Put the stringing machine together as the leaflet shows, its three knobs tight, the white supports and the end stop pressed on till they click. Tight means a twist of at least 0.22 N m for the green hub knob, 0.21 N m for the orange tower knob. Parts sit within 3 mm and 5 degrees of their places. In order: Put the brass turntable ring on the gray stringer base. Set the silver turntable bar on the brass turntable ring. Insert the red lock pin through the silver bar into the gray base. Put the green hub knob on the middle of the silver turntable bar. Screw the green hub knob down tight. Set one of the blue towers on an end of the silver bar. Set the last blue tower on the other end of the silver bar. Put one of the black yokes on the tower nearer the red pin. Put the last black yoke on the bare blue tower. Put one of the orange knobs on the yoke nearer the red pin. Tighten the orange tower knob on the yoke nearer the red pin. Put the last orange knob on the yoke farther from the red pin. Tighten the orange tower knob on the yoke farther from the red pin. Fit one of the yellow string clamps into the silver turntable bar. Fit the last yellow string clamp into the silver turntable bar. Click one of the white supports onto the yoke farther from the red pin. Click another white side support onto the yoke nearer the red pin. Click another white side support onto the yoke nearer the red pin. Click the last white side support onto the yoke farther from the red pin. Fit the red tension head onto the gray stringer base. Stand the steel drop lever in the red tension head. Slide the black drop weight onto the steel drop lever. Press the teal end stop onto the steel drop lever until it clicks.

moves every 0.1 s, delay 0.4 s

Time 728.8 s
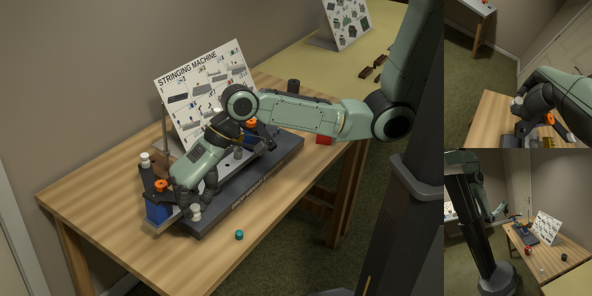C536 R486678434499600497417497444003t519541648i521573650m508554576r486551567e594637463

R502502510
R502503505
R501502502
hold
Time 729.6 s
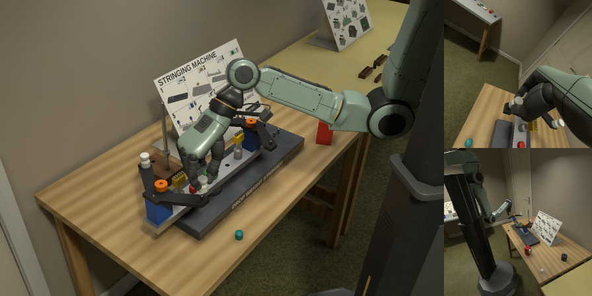C536 R490673446499600495421496439003t519541648i521573650m508554576r486551567e594637464

R499504500t504523492m500500499
R498505500500500501500
R498506500
R499506500
R499504500501500500500
R499502500
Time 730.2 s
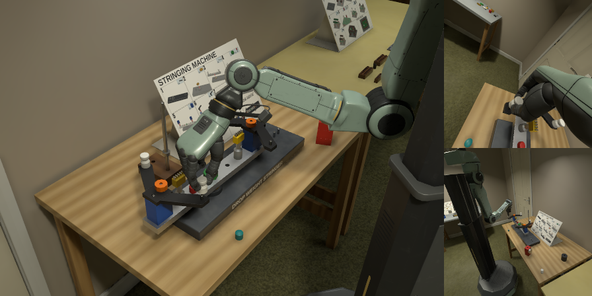C536 R489674446499600495421496439003t519541648i521573650m508554576r486551567e594637464

R499501500
hold
hold
hold
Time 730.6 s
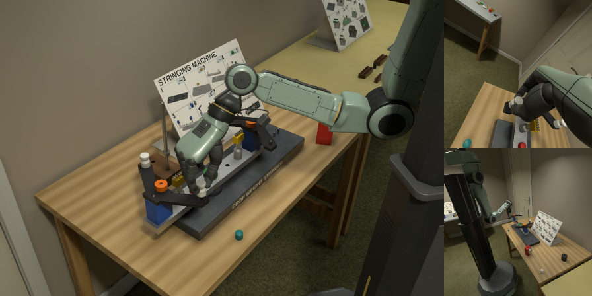C536 R488676446499600496421496439003t520541648i521573650m508554576r486551567e594637464

hold
R501501501
hold
R501502501
hold
R500502500
R500502500
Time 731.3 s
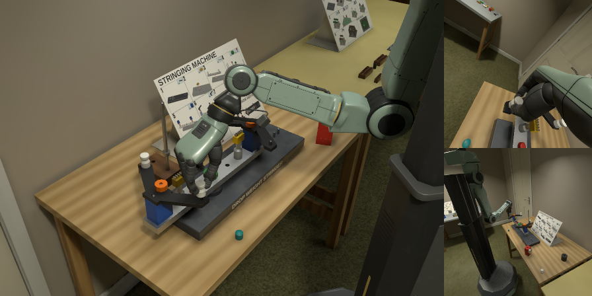C536 R488677447499600496421496439003t520541648i521573650m508554576r486551567e594637464

R500503500
R500503500
R500503500
R500502500
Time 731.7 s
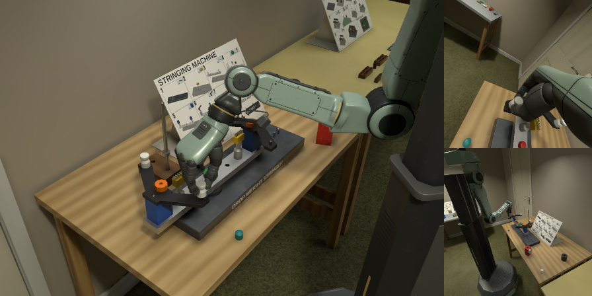C536 R489678447499600496421496439003t520541648i521573650m508554576r486551567e594637464

R500502500
R500502500
R500502500
R500502500
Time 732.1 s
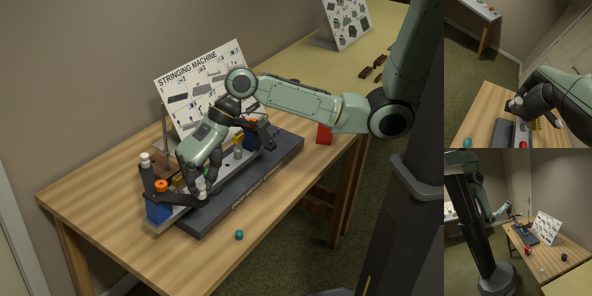C536 R489679447499600496421496439003t520541648i521573650m508554576r486551567e594637464

R500502500
R499503500
hold
R499502501
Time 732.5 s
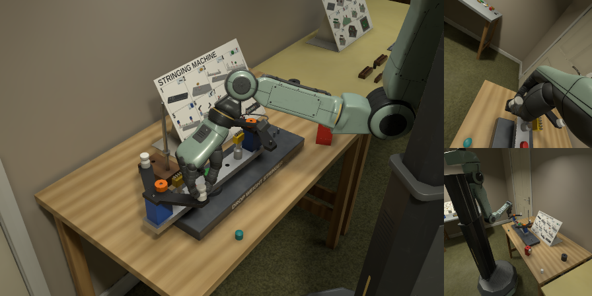C536 R489680447499600496421496439003t520541648i521573650m508554576r486551567e595637464

R499504501
hold
R499500500
hold
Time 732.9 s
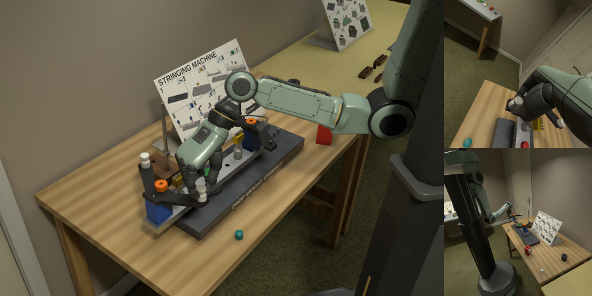C536 R489680447499600496421496439003t520541648i521573650m508554575r486551567e595637464

hold
hold
hold
hold
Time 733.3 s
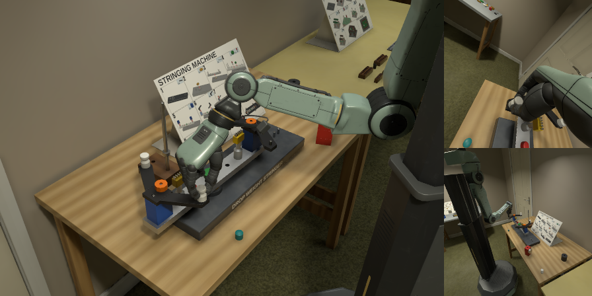C536 R489680447499600496421496439003t521541648i521573650m508554575r486551567e594637464

hold
R500501501
R500502501
hold
R500503500
R500504500
R500505500
hold
R500505501
R500505501
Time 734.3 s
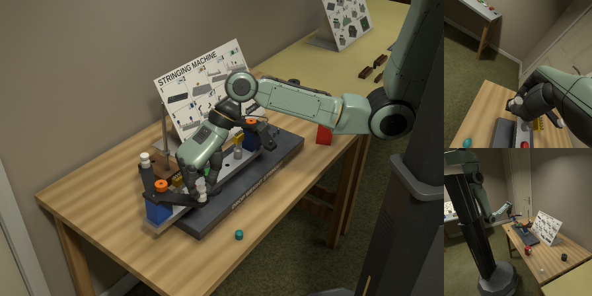C536 R489681447498600496421496439003t521541648i521573650m508554575r486551567e595637464

R500506501
R500507501t501522492i504477491
hold
R500508501
R500509501
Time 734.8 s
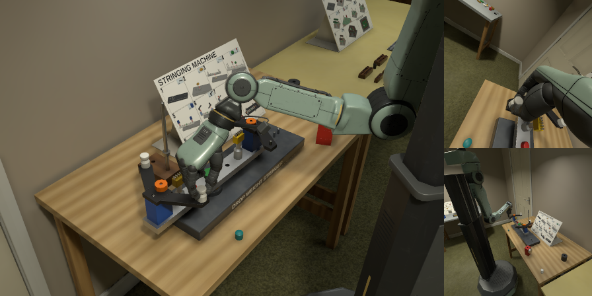C536 R489681447498600495421496439003t521541648i521572649m508554575r486551567e595637464

hold
R500510501t502523492
R499501501
hold
R499502500500500500500
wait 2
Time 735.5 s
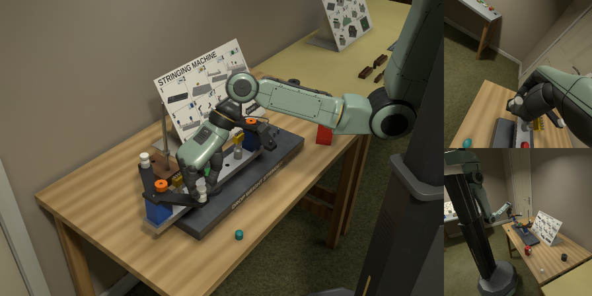C536 R489681447498600495421495439003t521541648i521572649m508554575r486551567e595637464

hold
R499501501
hold
R500500501
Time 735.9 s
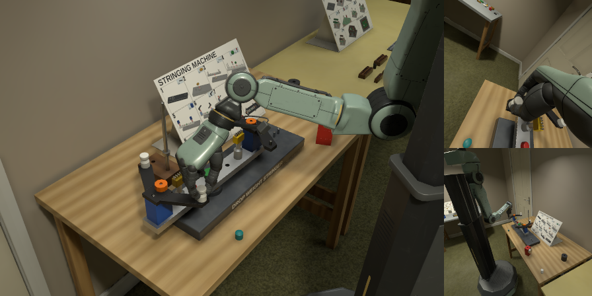C536 R489681447498600495421496439003t521541648i521572649m508554575r486551567e595637464

R500499501
R499498501
hold
R499497501
R500496501
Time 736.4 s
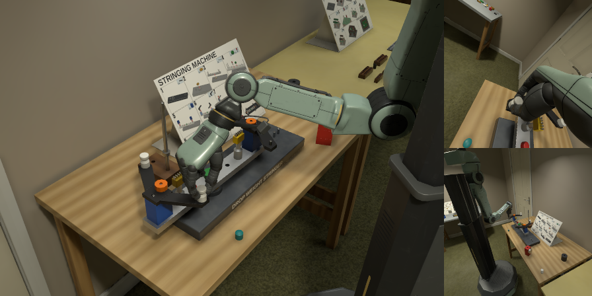C536 R489681447498600495421496439003t521541648i521572649m508554575r486551567e595637464

hold
R500500500
R500503500
hold
hold
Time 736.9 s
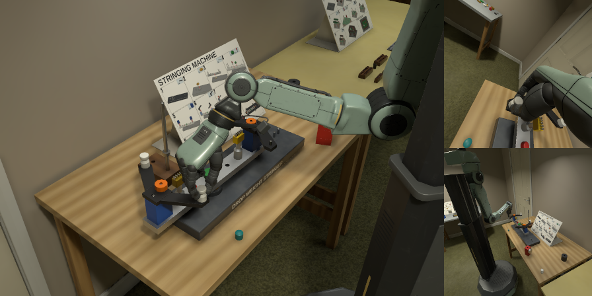C536 R489681447498600495421496439003t521541648i521572649m508554575r486551567e595637464

hold
hold
R500499500
R500497500
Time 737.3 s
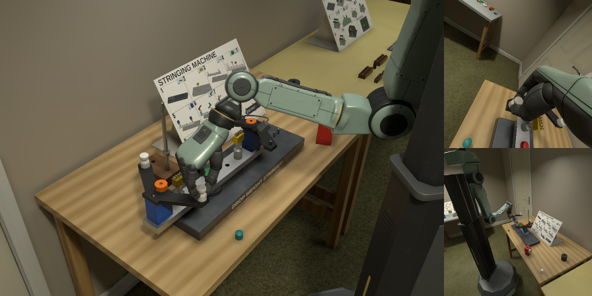C536 R489680447498600495421496439003t520541648i521572649m508554575r486551567e595637464

R500496500
R500497500
R500497500
R500497500
R500496500
R500496500
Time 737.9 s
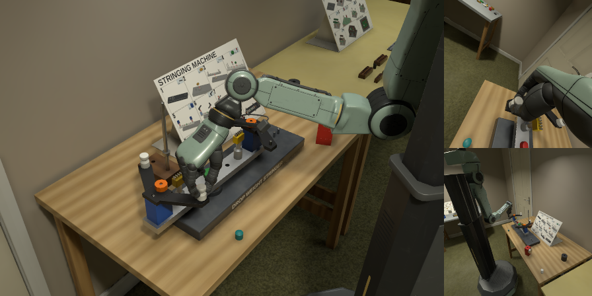C536 R489680447498600496421496439003t520541648i521572649m508554575r486551567e595637464

hold
hold
hold
R500501500
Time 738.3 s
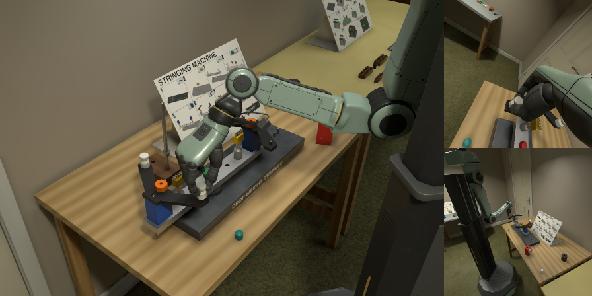C536 R489678447498600496421496439003t520541648i521572649m508554575r486551567e595637464

R500502500
R500502500
R500502500
R500502500
R500502500
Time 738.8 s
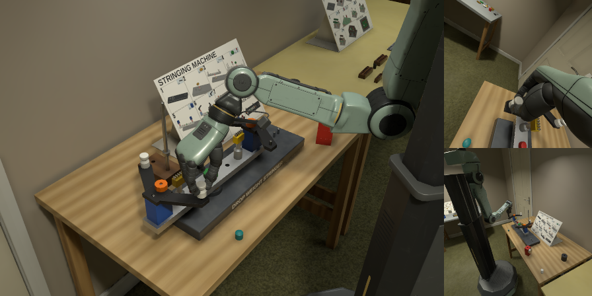C536 R489678447498600496421496439003t520541648i521572649m508554575r486551567e594637464

R500502500
R500502500
R500502500
R500502500
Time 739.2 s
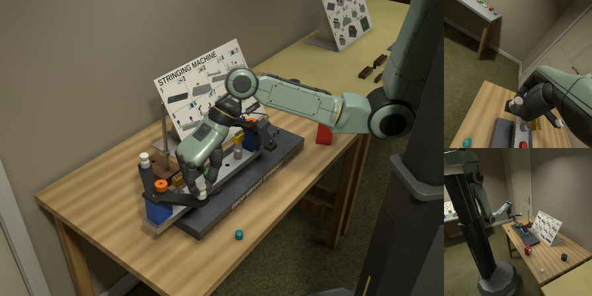C536 R489679447498600496421496439003t520541648i521572649m508554575r486551567e595637464

R500502500
R500502500
R500502500
R501502500
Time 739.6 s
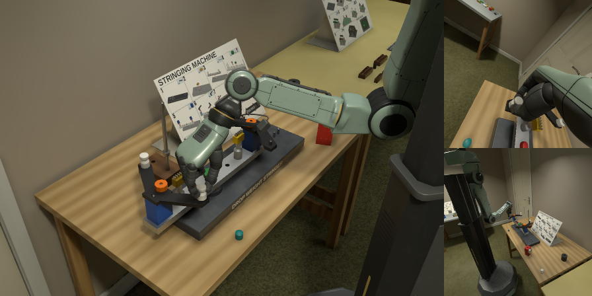C536 R489680447498600495421496439003t520541648i521572649m508554575r486551567e595637464

R501503500
R500504500
hold
R500505501
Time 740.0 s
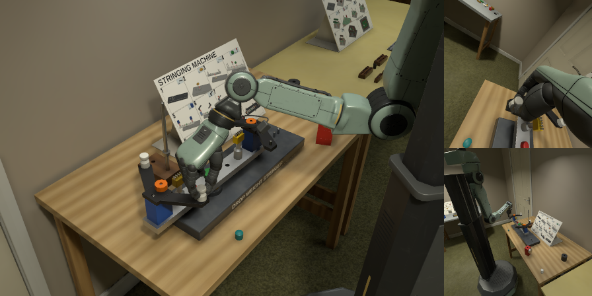C536 R489681447498600495421496439003t520541648i521572649m508554575r486551567e595637464

R500506501
R500507500500500499500
R500507500
R500508501
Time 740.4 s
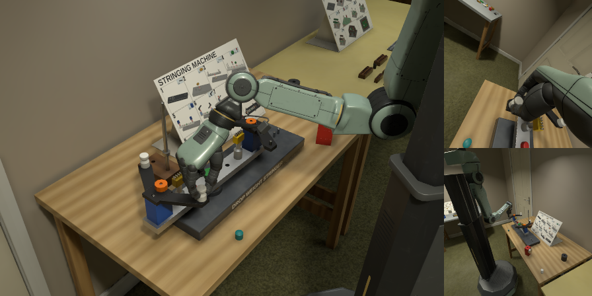C536 R489681447498600495421495439003t520541648i521572649m508554575r486551567e595637464

R500509501
R499501500500500500500
hold
hold
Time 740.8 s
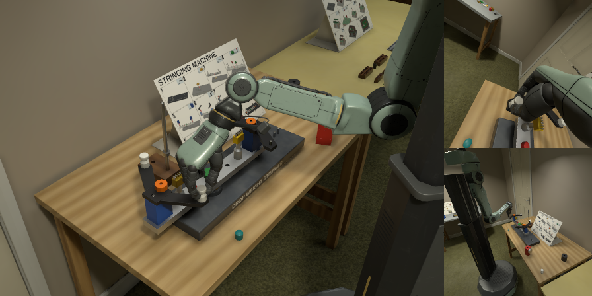C536 R489681447498600495421495439003t520541648i521572649m508554575r486551567e595637464

hold
hold
hold
R500501501500500499500
R500500501
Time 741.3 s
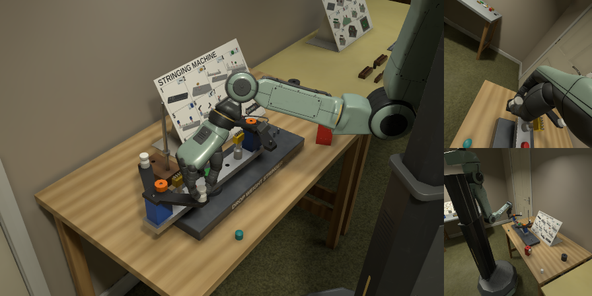C536 R489681447498600495421495439003t520541648i521572649m508554575r486551567e595637464

hold
R500499501
hold
hold
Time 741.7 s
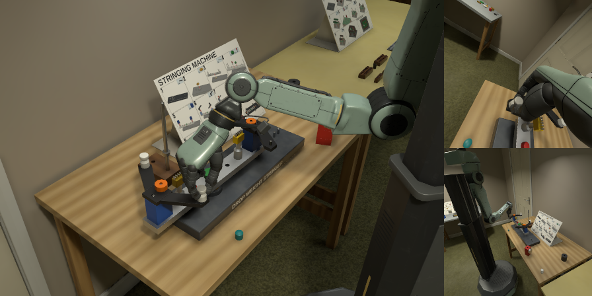C536 R489681447498600495421496439002t520541648i521572649m508554575r486551567e595637464

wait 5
R500500500t501512496i502489496
Rt500499500i500499500
Ri500501500
hold
Rt500499500i500500499
Ri500501500
Rt500495500i499505500m500500501r500500501
Rt499489500i498510500m500500502r500498506
Rt499488500i498512500m500499509r500497508
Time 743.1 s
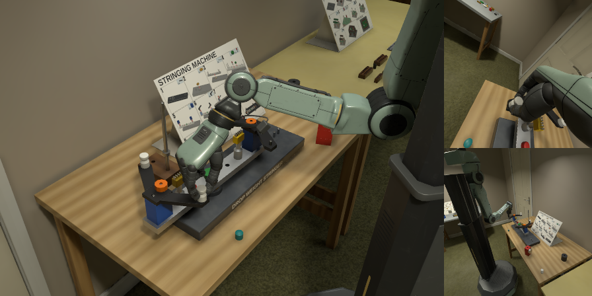C536 R489681447499600495421496439006t520538648i521574649m508554575r486551567e595637464

Rt499493500i499506500m500499506r500498508
Rt500498500m500500507r500499506
Rm500500503
Rm500500503r500500502
Rm500500503
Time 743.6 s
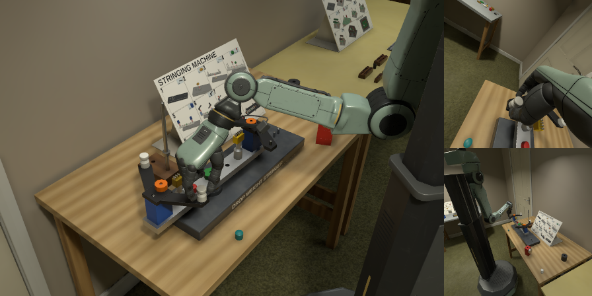C536 R489681447499600495421496439020t519529648i520584649m508553579r486549573e595637464

Rr500500501
R500497500m500500503
R500492500
R500484500
R500477500
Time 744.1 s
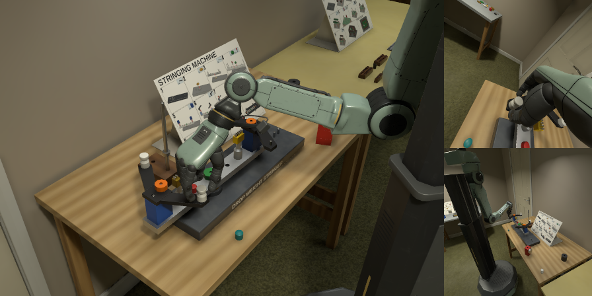C536 R489681447499600495421496439023t519527648i519586649m508552586r486548579e595637464

R500475500
R500476500
R500482500
R500488500
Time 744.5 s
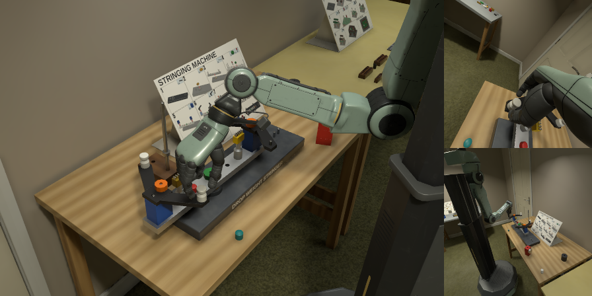C536 R489677447499600495421496439023t519527648i519586649m508552589r486548580e594637464

hold
hold
R500500500
hold
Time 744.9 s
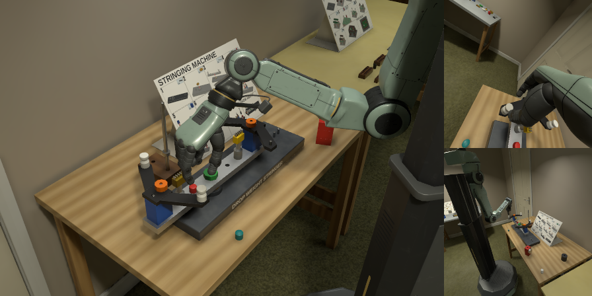C536 R489667447498600495421496439023t519527648i519586649m508552589r486548580e592637465

hold
B491500500
B478500500
B466500500
B460500499
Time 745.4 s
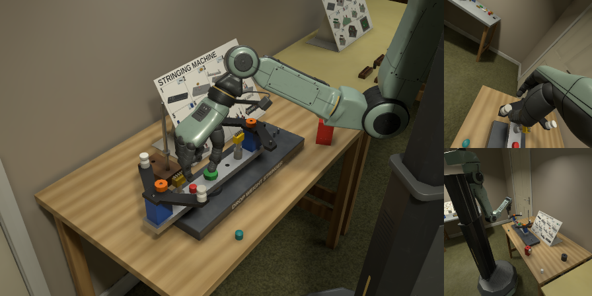C536 R489666447499600495421496439023t519527648i519586649m508552589r486548580e591637465

B461500499
B471500500
B485500500
hold
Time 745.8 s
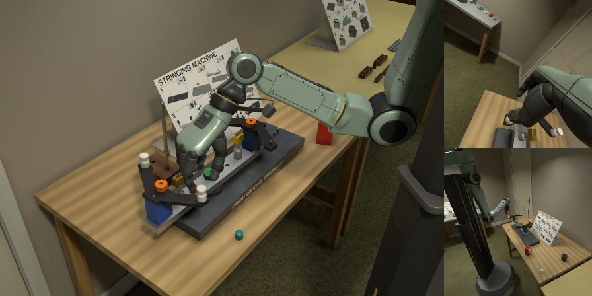C536 R491666437499600494421496439023t519527648i519586649m508552589r486548580e593637456

hold
hold
hold
hold
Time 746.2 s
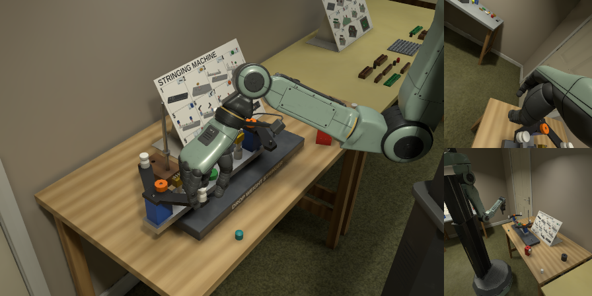C536 R493666426499600495421496439023t519527648i519586649m508552589r486548580e595637444

hold
hold
R502500505500501500500
R505500509500503500500
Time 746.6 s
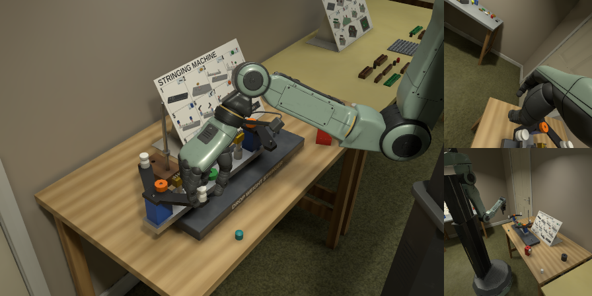C536 R493666426499600495421496439023t519527648i519586649m508552589r486548580e595637444

R510500516500506499500
R515501525500509499500
R521502535500511499500
R524502543500514499500
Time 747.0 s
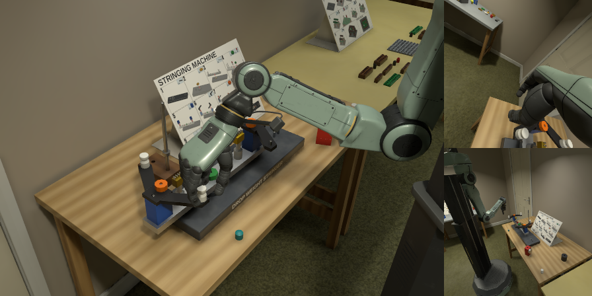C536 R494666428499600495420496440023t519527648i519586649m508552589r486548580e597637444

R526502546500515498500
R527501547501516498500
R526501548501516498500
R525502549501516498500
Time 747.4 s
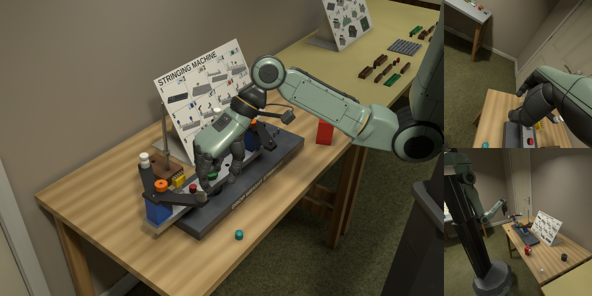C536 R501666440499600494412496452023t519527648i519586649m508552589r486548580e603638444

R525502550501516498500
R527502549501516497500
R528502547501516497500
R529504546502515498500
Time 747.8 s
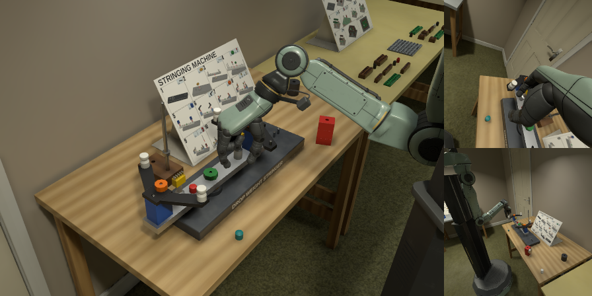C536 R512667461500600494403498474023t519527648i519586649m508552589r486548580e612638442

R530505545502515498500
R531505544502515498500
R531506544502515498500
R531506543503515498500
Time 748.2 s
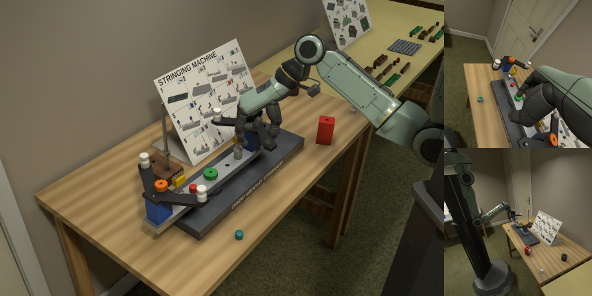C536 R524668482501600493400500499023t519527648i519586649m508552589r486548580e615638439

R533506543503514498500
R535506543502514498500
R534505544502515498500
R533505545503515498500
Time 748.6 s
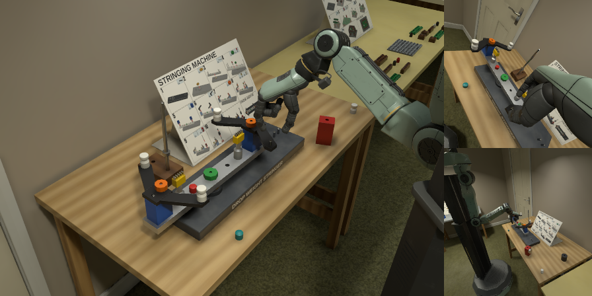C536 R537670501501600495402502521023t519527648i519586649m508552589r486548580e615638436

R532505544503514498500
R532505543502514498500
R533506543502515498500
R533507544502515498500
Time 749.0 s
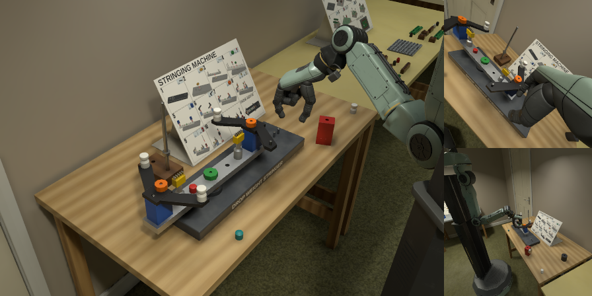C536 R554673523501600497411502545023t519527648i519586649m508552589r486548580e612638438

R534508543502514499500
R534508543502514499500
R534507544501514499500
R533507544501514499500
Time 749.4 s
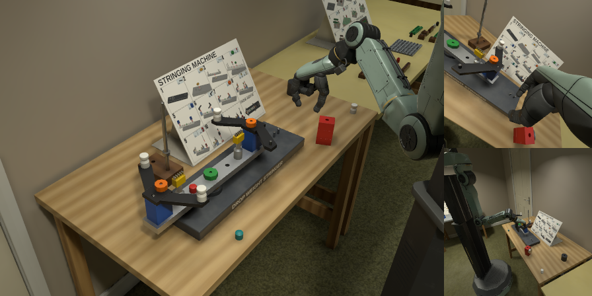C536 R566675539502600498421503561023t519527648i519586649m508552589r486548580e610638443

R533507544501514500500
R533508544501514500500
R533508544502514500500
R533509543502514499500
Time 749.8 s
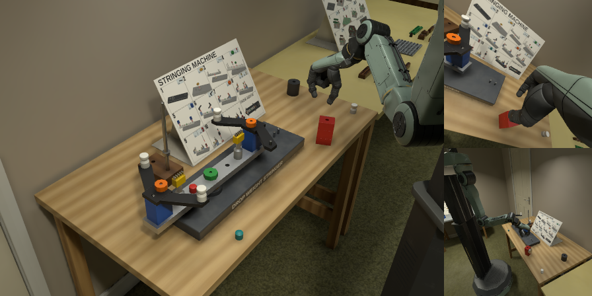C536 R581678558502600498435503576023t519527648i519586649m508552589r486548580e609637454

R533508542501514499500
R534507543501514500500
R534507543502514500500
R534507542502514500500
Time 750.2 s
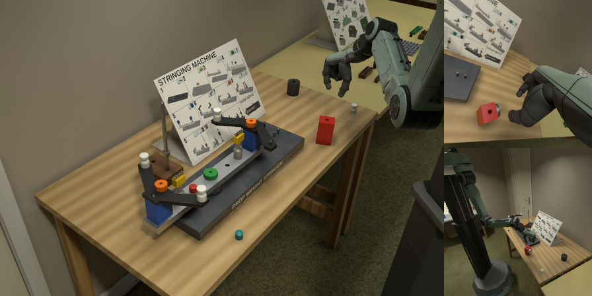C536 R597683579501600498455502589023t519527648i519586649m508552589r486548580e611634470

R533507541501514500500
R533506540501513500500
R528504534502511499500
R522503527502509499500
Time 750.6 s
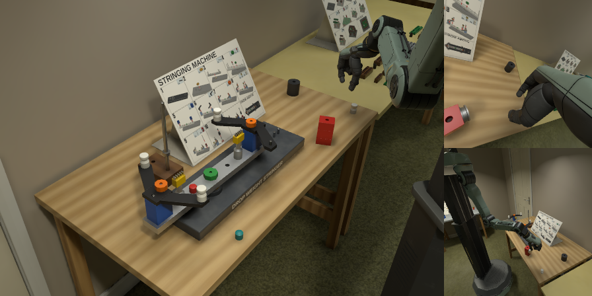C536 R612686598499600499475501597023t519527648i519586649m508552589r486548580e615629485

R514501518501506499500
R507500511501503499500
R503500505
R501500502501501500500
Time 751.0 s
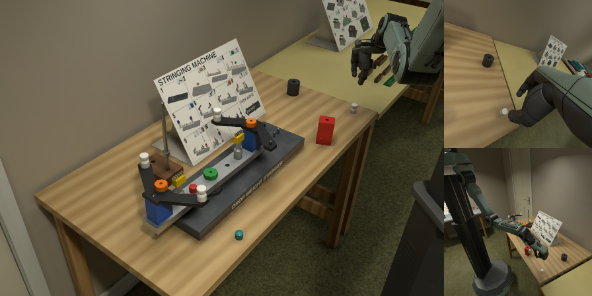C536 R624689611499600499490501599023t519527648i519586649m508552589r486548580e619622496

hold
R499500500
R499500500
R500504500e500505500
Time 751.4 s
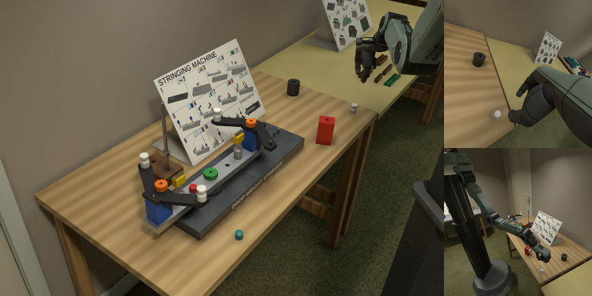C536 R627689615499600500494500600023t519527648i519586649m508552589r486548580e620618502

R500512500e500512500
R500519500e500518500
R500525500e500520500
R500525500e500520501
R500522500e500520500
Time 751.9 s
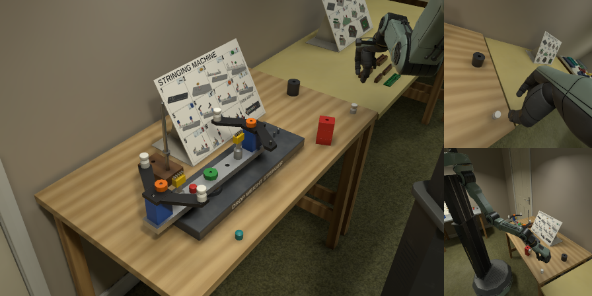C536 R627690615499600500495500600023t519527648i519586649m508552589r486548580e620619502

R500519500e500520500
R500519500e500520500
R500519500e500521500
R500517500e499522499
